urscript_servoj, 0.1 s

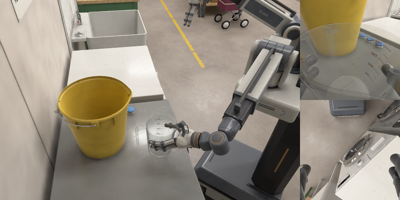R joints -21 116 130 0 -115 -69, 515 10 344, 0 0 -100, 0 100 0, 126, tips 0 -75 146, 12 74 147, -12 74 147. L joints 88 73 70 72 -78 -14, 296 658 122, 93 8 -35, 8 -100 0, 104, tips 0 61 146, 12 -60 147, -12 -59 147. Torso joints 692. Camera -50 1234 867, 44 -63 -64, -82 -58 1
servoj([-0.3672, 2.0161, 0.130, -0.0015, -2.0109, -1.2048]) # right
rq_move(0) # right
set_thumb([0.000, -0.075, 0.146]) # right
set_index([0.012, 0.074, 0.147]) # right
set_middle([-0.012, 0.074, 0.147]) # right
servoj([1.5325, 1.2754, 0.070, 1.2543, -1.3605, -0.2462]) # left
rq_move(45) # left
set_thumb([0.000, 0.061, 0.146]) # left
set_index([0.012, -0.060, 0.147]) # left
set_middle([-0.012, -0.059, 0.147]) # left
set_torso([0.692])

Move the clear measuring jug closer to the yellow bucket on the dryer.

servoj([1.4976, 1.2452, 0.044, 1.2753, -1.3144, -0.2661]) # left
rq_move(74) # left
set_thumb([0.000, 0.023, 0.144]) # left
set_index([0.012, -0.028, 0.147]) # left
set_middle([-0.012, -0.027, 0.147]) # left
